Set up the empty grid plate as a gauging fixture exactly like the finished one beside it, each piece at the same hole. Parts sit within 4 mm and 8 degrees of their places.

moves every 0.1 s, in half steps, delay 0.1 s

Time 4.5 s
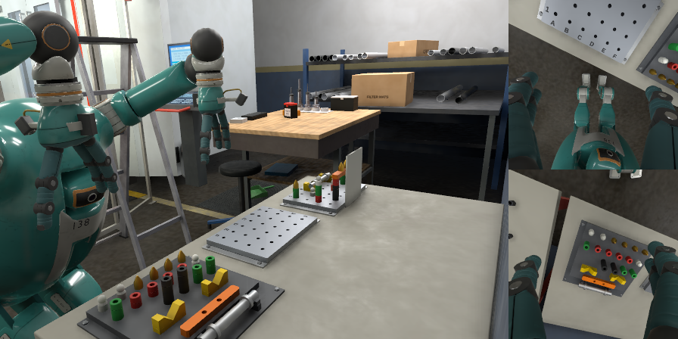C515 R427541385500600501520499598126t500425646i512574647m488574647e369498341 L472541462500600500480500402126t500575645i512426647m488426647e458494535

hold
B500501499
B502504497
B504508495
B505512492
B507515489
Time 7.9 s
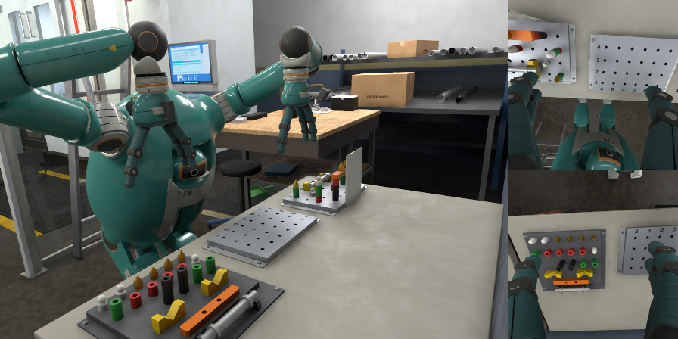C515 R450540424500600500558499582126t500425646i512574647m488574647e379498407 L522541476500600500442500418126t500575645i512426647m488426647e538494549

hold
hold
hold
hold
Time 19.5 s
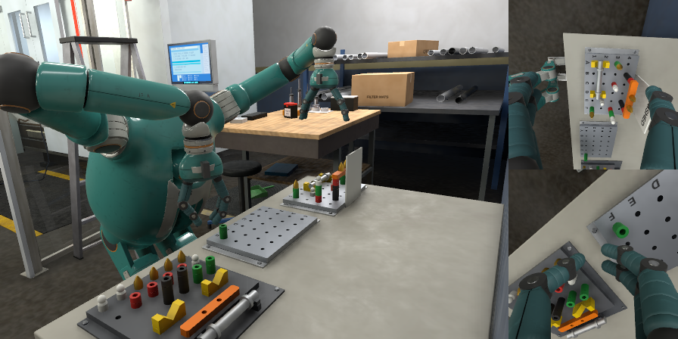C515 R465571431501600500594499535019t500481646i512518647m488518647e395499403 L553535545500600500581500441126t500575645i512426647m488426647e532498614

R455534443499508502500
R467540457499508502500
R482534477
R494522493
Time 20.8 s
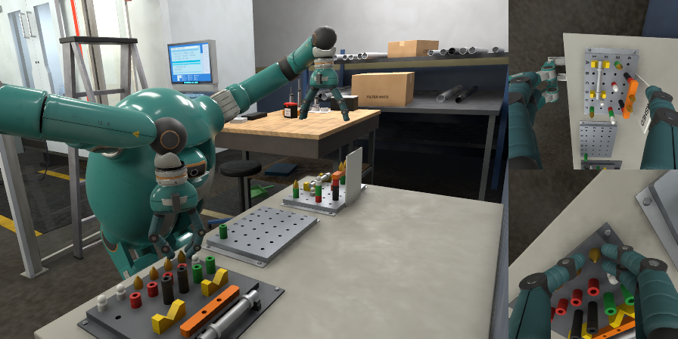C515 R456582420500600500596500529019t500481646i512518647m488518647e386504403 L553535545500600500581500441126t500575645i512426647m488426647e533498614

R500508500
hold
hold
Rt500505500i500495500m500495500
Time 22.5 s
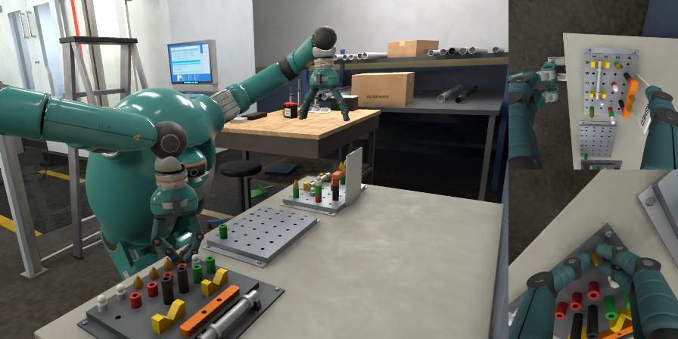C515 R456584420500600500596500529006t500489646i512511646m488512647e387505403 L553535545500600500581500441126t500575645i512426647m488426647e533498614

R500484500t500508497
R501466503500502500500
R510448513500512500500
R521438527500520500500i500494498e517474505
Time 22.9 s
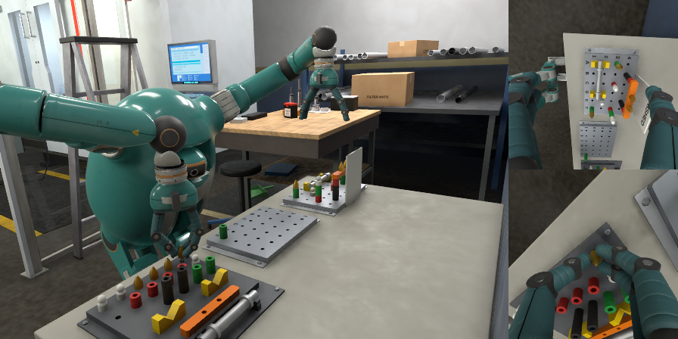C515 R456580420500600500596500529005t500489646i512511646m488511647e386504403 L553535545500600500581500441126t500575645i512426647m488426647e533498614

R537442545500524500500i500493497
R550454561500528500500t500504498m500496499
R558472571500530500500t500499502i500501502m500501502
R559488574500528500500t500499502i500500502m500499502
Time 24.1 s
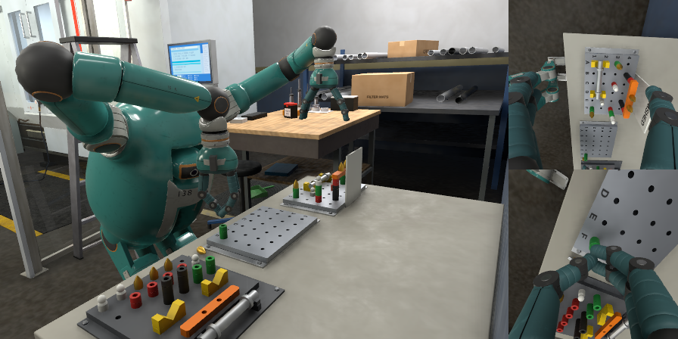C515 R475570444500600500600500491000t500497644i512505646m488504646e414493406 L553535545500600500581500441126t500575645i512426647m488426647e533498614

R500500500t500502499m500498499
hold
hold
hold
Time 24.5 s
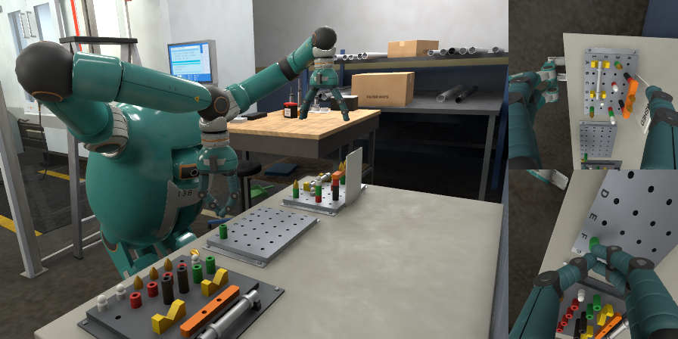C515 R475570444500600500600500491000t500496645i512505646m488505646e414493406 L553535545500600500581500441126t500575645i512426647m488426647e533498614

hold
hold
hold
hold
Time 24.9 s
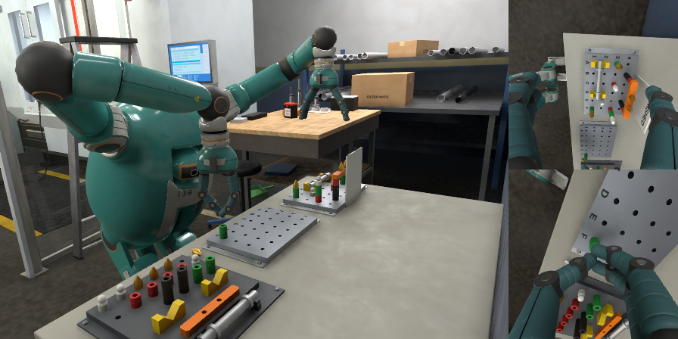C515 R475570444500600500600500491000t500496645i512505646m488505646e414493406 L553535545500600500581500441126t500575645i512426647m488426647e533498614

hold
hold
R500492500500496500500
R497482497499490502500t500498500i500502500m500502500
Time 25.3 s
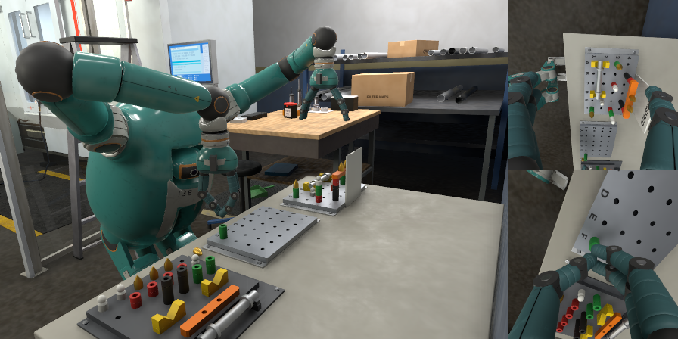C515 R475570444500600500600500491000t500496645i512505646m488505646e414493406 L553535545500600500581500441126t500575645i512426647m488426647e533498614

R491480492499482502500t500490500i500508500m500508500
R484484486499476502500t500486500i500512500m500513500
R477492479499470502500t500487500
R474498475499466502500
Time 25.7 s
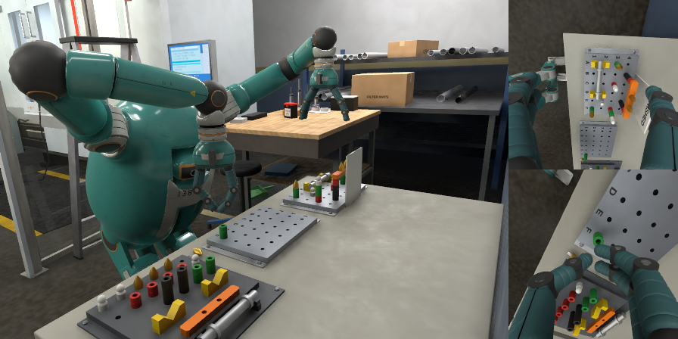C515 R473566442499600499600501506011t500486645i512514646m488513646e409493406 L553535545500600500581500441126t500575645i512426647m488426647e533498614

R472506475498466504500
R473514477498466504500
R475520478498466504500i500501500
R477524479499466502500
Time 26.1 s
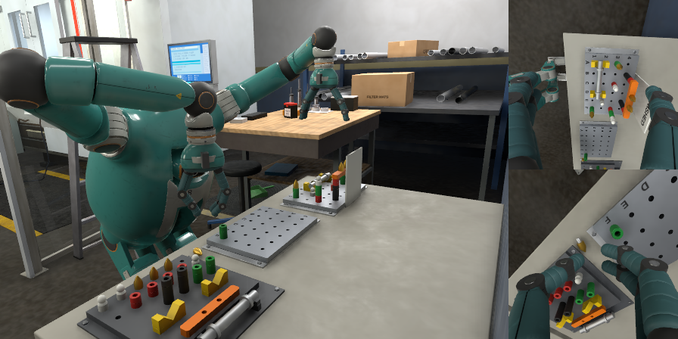C515 R467568437498600498596502529020t500480645i512517646m488518646e404496404 L553535545500600500581500441126t500575645i512426647m488426647e533498614

R481528483501466503500
R486532487500466504500e493506497
R491534492498472504500
R497530497499478502500
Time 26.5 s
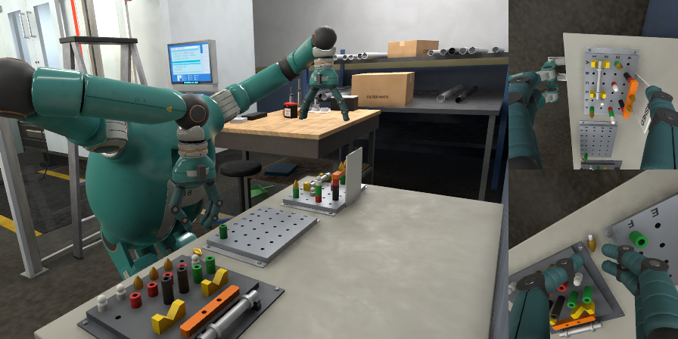C515 R463574434496600498585504553021t500480645i512518646m488518646e400499403 L553535545500600500581500441126t500575645i512426647m488426647e533498614

R498526499
R500520500500496500500
R499512502
hold
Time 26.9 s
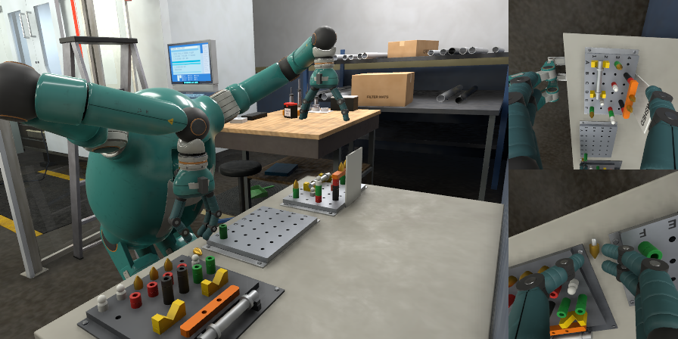C515 R462580433496600497579505561021t500480645i512518646m488518646e401500402 L553535545500600500581500441126t500575645i512426647m488426647e533498614

hold
hold
R499512497504500495500
R499524497506500492500
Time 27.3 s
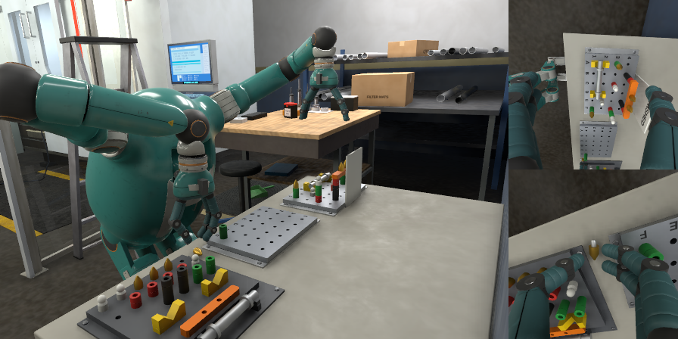C515 R462581433496600497579505562021t500480645i512518646m488518646e402501402 L553535545500600500581500441126t500575645i512426647m488426647e533498614

R498526499505500493500
R500522500
R500518500
R500514500
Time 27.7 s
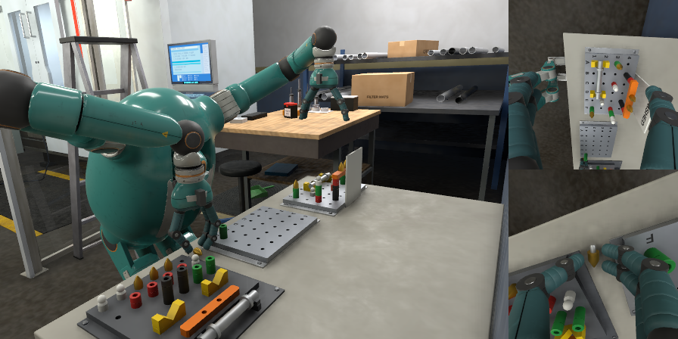C515 R462586433500600500579500562021t500480645i512518646m488518646e399503401 L553535545500600500581500441126t500575645i512426647m488426647e533498614

R500508500
Rt500499501
hold
Rt500501501i500496500m500496500
R500502500t500503501
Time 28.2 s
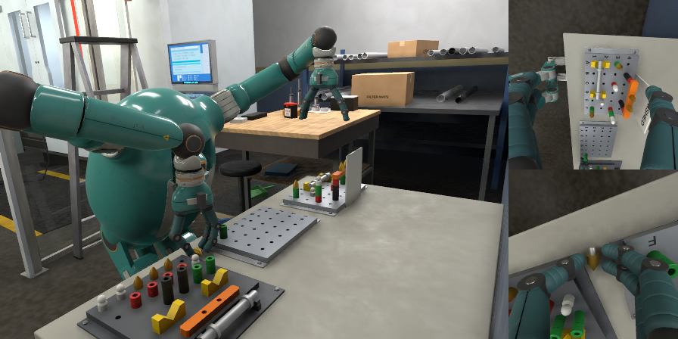C515 R462587433500600500579500562019t500482645i512518646m488518646e400504401 L553535545500600500581500441126t500575645i512426647m488426647e533498614

Ri500496500m500495500
Rt500504500i500495500m500495500
R502504501t500505500m500495500
Rt500505500i500495500m500495500
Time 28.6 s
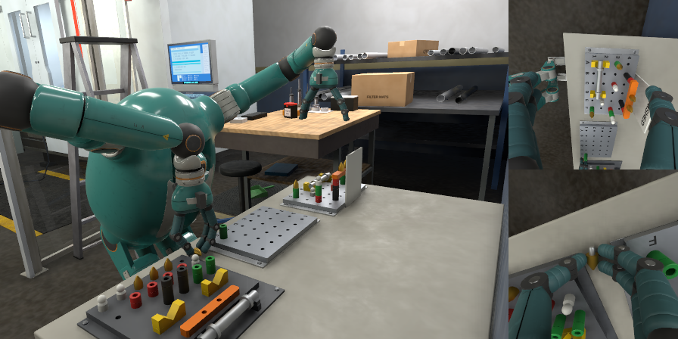C515 R462587433500600500579500562011t500484645i512513646m488512647e400504401 L553535545500600500581500441126t500575645i512426647m488426647e533498614

Rt500499500i500495500m500500499
Rt500499500i500495500
Ri500495500
Rt500504499i500500499m500497500
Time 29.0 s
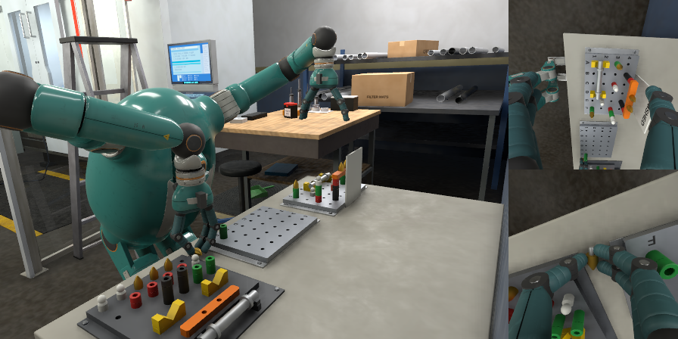C515 R462587433500600500579500562009t500484646i512508647m488512646e400504401 L553535545500600500581500441126t500575645i512426647m488426647e533498614

Rt500508497i500498498m500494499
Rm500495499
Rt500506498
hold
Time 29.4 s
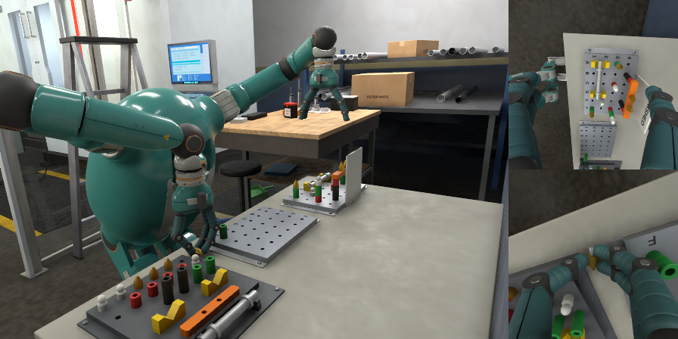C515 R462587433500600500579500562007t500486645i512508646m488511646e400504401 L553535545500600500581500441126t500575645i512426647m488426647e533498614

hold
hold
R502500501
R503498499
R504494500
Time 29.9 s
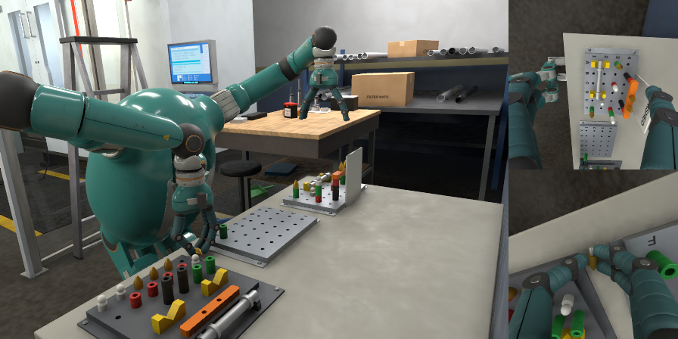C515 R462587433500600500579500562007t500486645i512508646m488511646e400504401 L553535545500600500581500441126t500575645i512426647m488426647e533498614

R506492501m500495498
R504494502t500504499
hold
Rt500500501
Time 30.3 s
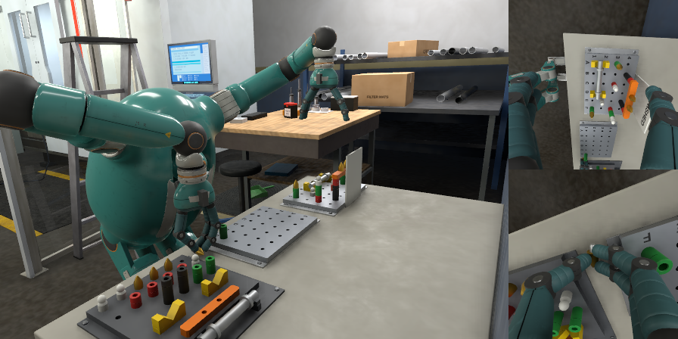C515 R463586433500600500579500562001t500490644i512507645m488509646e401503401 L553535545500600500581500441126t500575645i512426647m488426647e533498614

hold
hold
Rt500500499m500499500
Ri500501500m500501500
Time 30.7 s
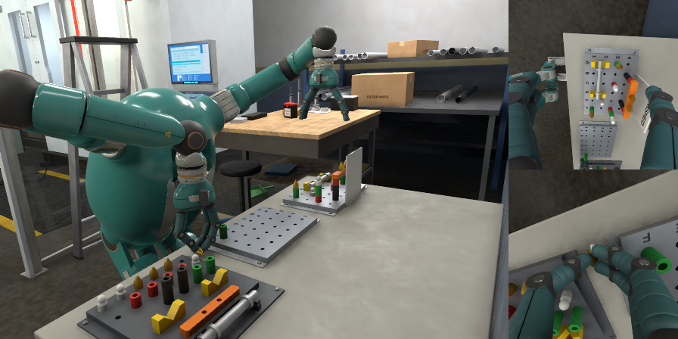C515 R463586433500600500579500562001t500489645i512506645m488508645e400503401 L553535545500600500581500441126t500575645i512426647m488426647e533498614

Rt500498499i500503500m500503500
Rt500497500i500504500m500504500
Ri500503500
Rt500498501i500504501m500503501
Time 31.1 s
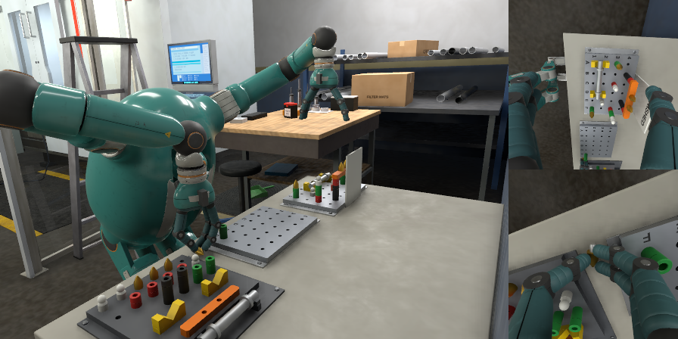C515 R463586433500600500579500562004t500488644i512508645m488510645e400503401 L553535545500600500581500441126t500575645i512426647m488426647e533498614

R500504500500498500500t500498501i500504501m500503501
R500508500500496500500i500504501
R497510501500496500500i500503501
R497508501500496500500
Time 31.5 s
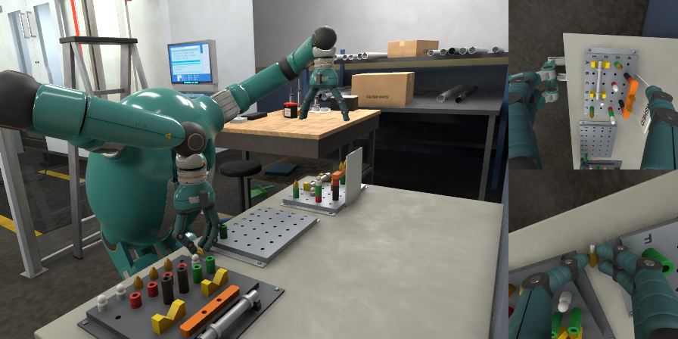C515 R463587433500600500578500563011t500485645i512512646m488513646e401504401 L553535545500600500581500441126t500575645i512426647m488426647e533498614

R500504500
hold
hold
Rt500499500i500496500m500497500
Ri500495500m500496500
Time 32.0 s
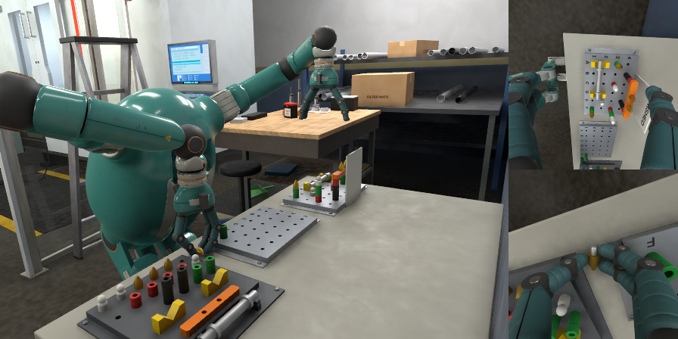C515 R463588433500600500577500564012t500485645i512514647m488514646e401504401 L553535545500600500581500441126t500575645i512426647m488426647e533498614

Ri500495500m500496500
Ri500499500m500500499
Rt500504499i500498499m500499499
Rt500507498i500497498m500497499
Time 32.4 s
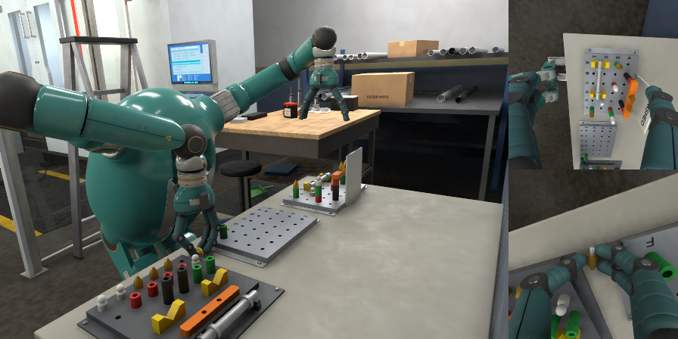C515 R463588433500600500577500564011t500484645i512511647m488512647e401504401 L553535545500600500581500441126t500575645i512426647m488426647e533498614

Ri500496498m500496499
hold
Ri500495498m500495498
hold
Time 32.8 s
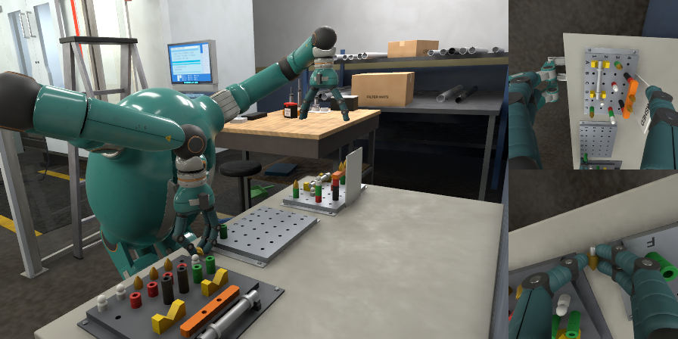C515 R463588433500600500577500564009t500485645i512511647m488512646e401504401 L553535545500600500581500441126t500575645i512426647m488426647e533498614

hold
R500496500
R501490498
R503482497
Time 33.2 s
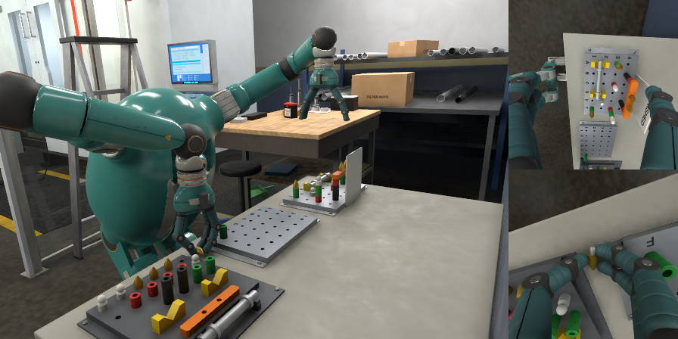C515 R463587433500600500577500564009t500485645i512511646m488512646e401504401 L553535545500600500581500441126t500575645i512426647m488426647e533498614

R503478497
R503486499
R500496500
hold
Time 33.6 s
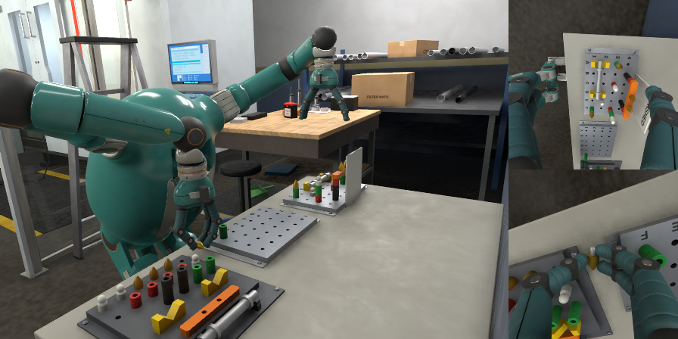C515 R464584433500600500577500564009t500485645i512511646m488512646e400503401 L553535545500600500581500441126t500575645i512426647m488426647e533498614

hold
R500484500
R504466502500504500500
R524454510500514500500e518476508
R545452522500524500500e547470512
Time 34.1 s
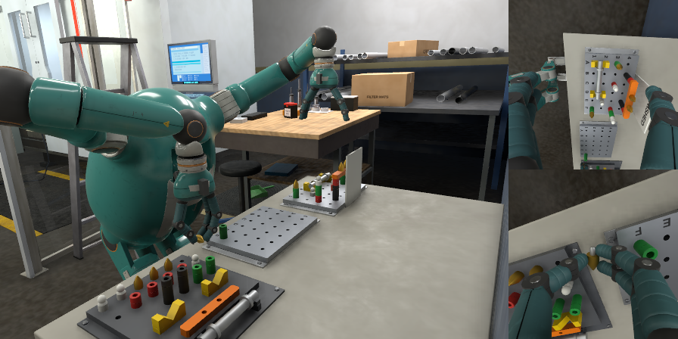C515 R464579433500600500578500562009t500485645i512511646m488512646e399502402 L553535545500600500581500441126t500575645i512426647m488426647e533498614

R572464536500530500500e578468517
R589480546500536500500
R597498547498538499500
R592514545498536499500
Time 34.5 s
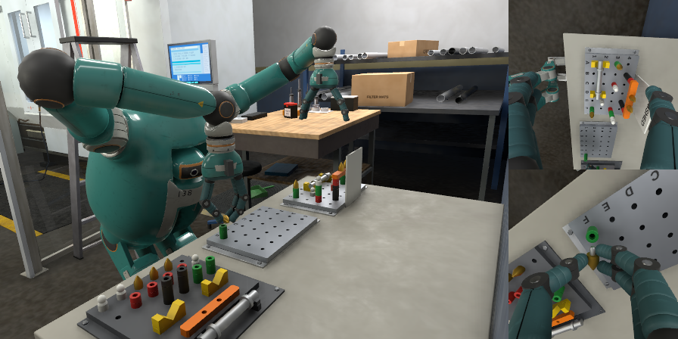C515 R481572441500600500591500541009t500485645i512511646m488512646e415496405 L553535545500600500581500441126t500575645i512426647m488426647e533498614

R570532535501530498500
R543544521501522498500
R520538509499512497500
R505524502m500497499e512506503
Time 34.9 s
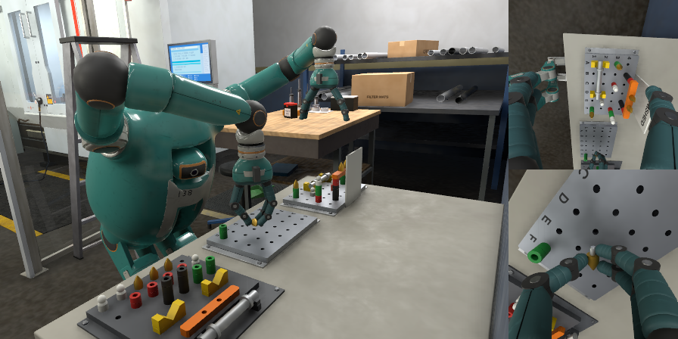C515 R495580448500600499598500521009t500485645i512511646m488512646e435498411 L553535545500600500581500441126t500575645i512426647m488426647e533498614

R499512502e502500501
Re500500500
hold
hold
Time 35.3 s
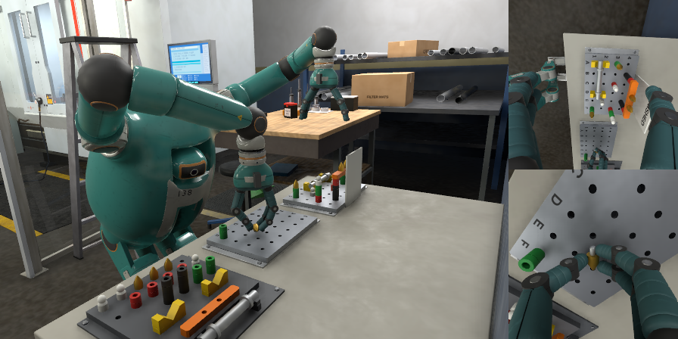C515 R495582448501600499598500521009t500485645i512511646m488512646e436498411 L553535545500600500581500441126t500575645i512426647m488426647e533498614

R498504499
R498508499
R500508500
R500506500t500504498i500497499
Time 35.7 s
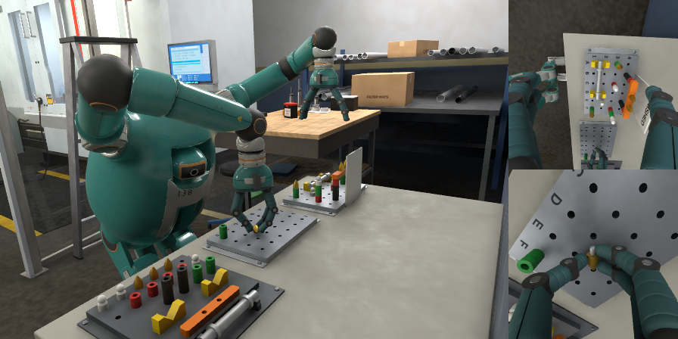C515 R495583448501600499598500521009t500485645i512511646m488512646e436499411 L553535545500600500581500441126t500575645i512426647m488426647e532498614

Rt500501500i500499500m500499500
Rt500499500i500501500m500501500
R500500500t500498500i500502500m500502500
Rt500497500i500504500m500504500
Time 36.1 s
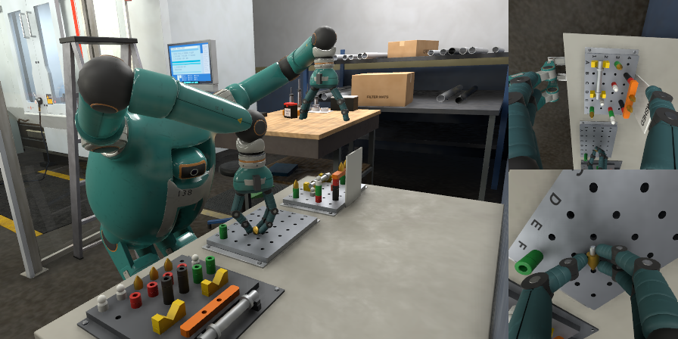C515 R495583448501600499598500521011t500484645i512512647m488513646e436499411 L553535545500600500581500441126t500575645i512426647m488426647e532498614

Rt500496500i500504500m500504500
Rt500498500i500506500m500504500
Rt500499500m500503500
Rt500499500
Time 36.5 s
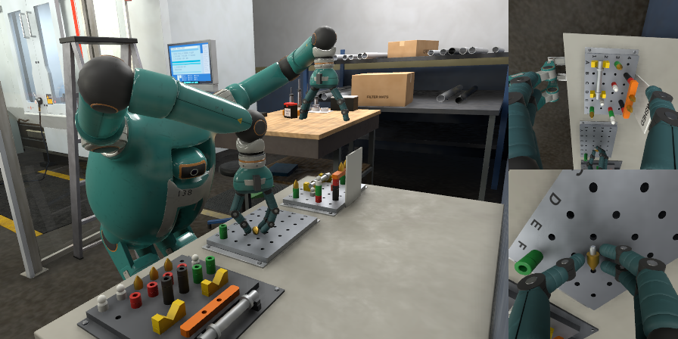C515 R495584448501600499598500521019t500481645i512517647m488517646e436499411 L553535545500600500581500441126t500575645i512426647m488426647e532498614

Rm500502500
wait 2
R500488500502500501500
R501478498505498502500
R501482498513494501500
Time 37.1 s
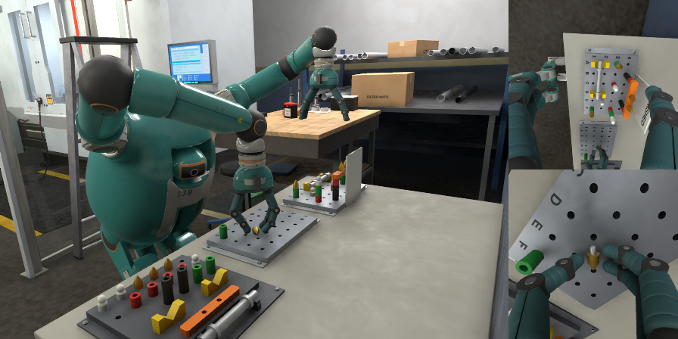C515 R495583448500600500598500521022t500480645i512519647m488519646e436499410 L553535545500600500581500441126t500575645i512426647m488426647e532498614

R501494498523492503500
R500498496529490504500
R500498496531488503500
R500498496531488503500
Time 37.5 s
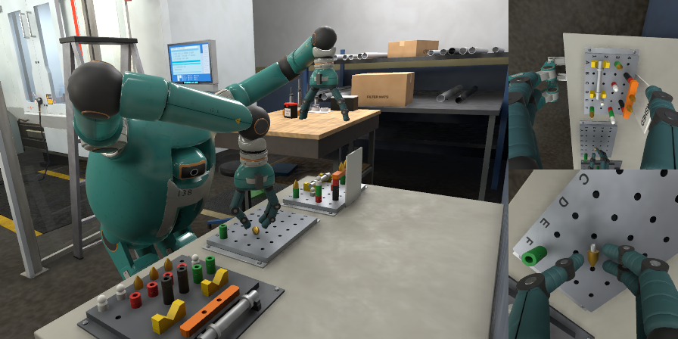C515 R495580448498599515596498527022t500480645i512519647m488519646e432502408 L553535545500600500581500441126t500575645i512426647m488426647e532498614

R502498496531488503500
R502498496533490504500
R499498497534490502500e493524490
R499500497533488499500
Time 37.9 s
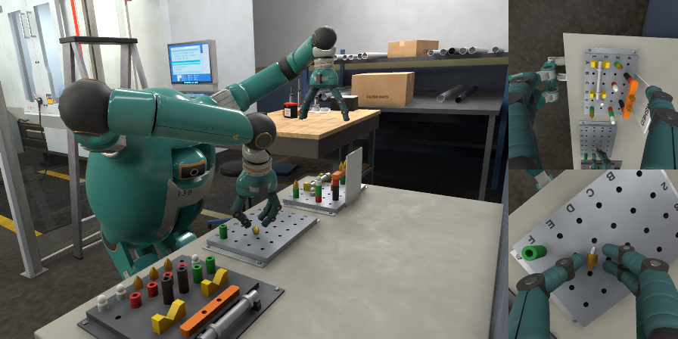C515 R495579447494592538594492534022t500480645i512519647m488519646e429509404 L553535545500600500581500441126t500575645i512426647m488426647e532498614

R499500497533488499500
R497500497533490499500
R499500497531492498500
R499502497529492499500
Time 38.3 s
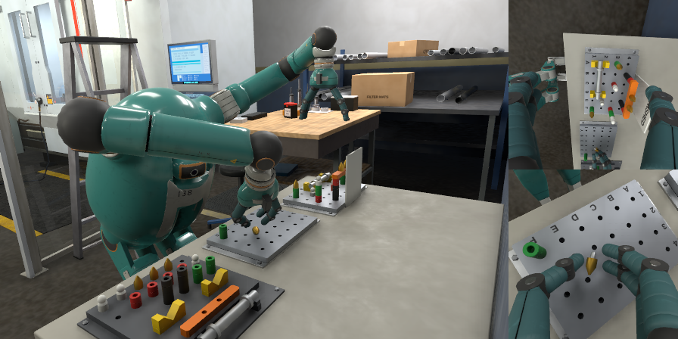C515 R494578447490580560590482539022t500480645i512519647m488519646e428516402 L553535545500600500581500441126t500575645i512426647m488426647e533498614

R499506497524492500500
R501504498516496498500
R500502500509498500500
hold
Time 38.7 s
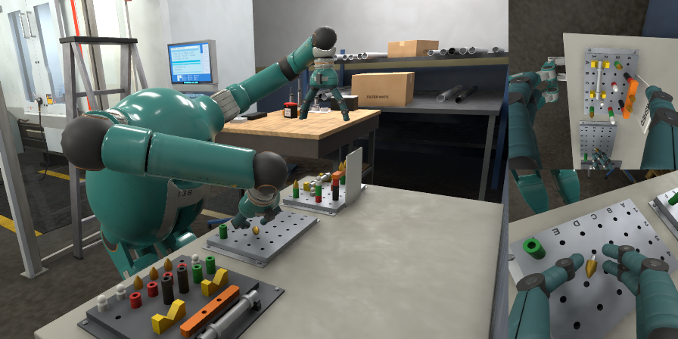C515 R494579447488568572588474539022t500480645i512519647m488519646e429522402 L553535545500600500581500441126t500575645i512426647m488426647e533498614

hold
R500500500500500500500
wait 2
R501506498
R503512497
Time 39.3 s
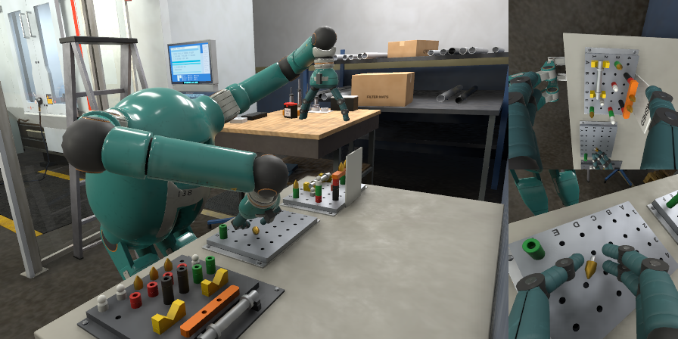C515 R494579447488567573588473539022t500480645i512519647m488519646e429523402 L553535545500600500581500441126t500575645i512426647m488426647e533498614

R503514499502500501500
R500512500
R498512499
R500512500
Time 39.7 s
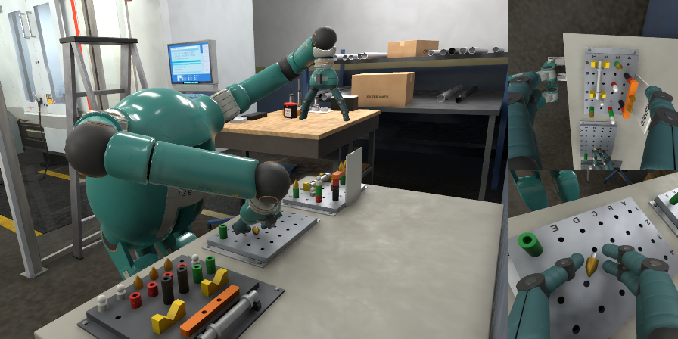C515 R495582447487566574588473539022t500480645i512519647m488519646e430525402 L553535545500600500581500441126t500575645i512426647m488426647e533498614

hold
hold
Ri500496500m500497500
Ri500495500m500496500
Ri500495500m500496500
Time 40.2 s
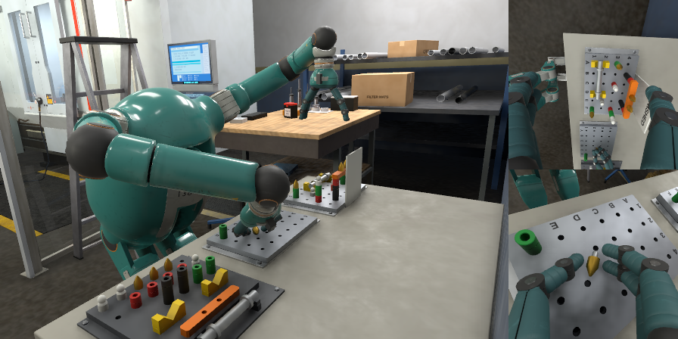C515 R495583447487566574588473539022t500480645i512518647m488519646e430526402 L553535545500600500581500441126t500575645i512426647m488426647e533498614

Ri500495500m500496500
Ri500495500m500496500
Rm500496500
Rm500495500
